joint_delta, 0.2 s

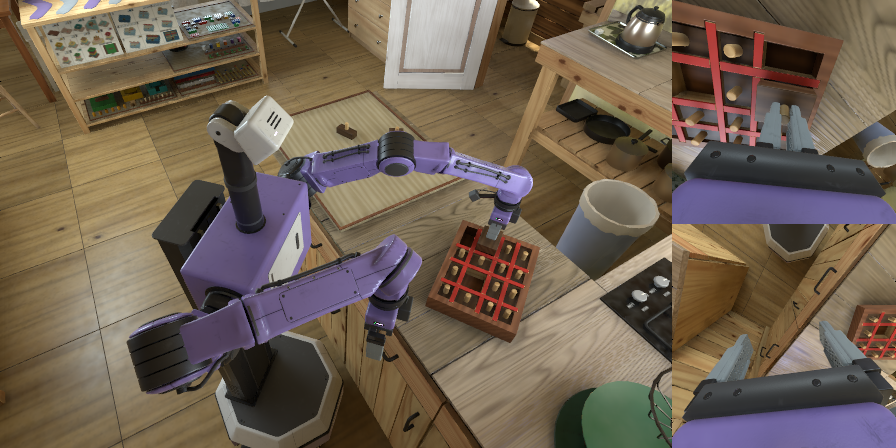R joints 170 31 41 106 4 -107 77, 392 -160 337, 0 0 -100, 0 100 0, 94. L joints 123 1 -21 58 41 -81 -8, 632 364 109, 0 0 -100, 19 98 0, 14. Torso joints 759. Base. Camera 424 -542 1067, -20 63 -75, 96 30 0

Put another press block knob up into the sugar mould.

L495500501502498509496495 B500500500
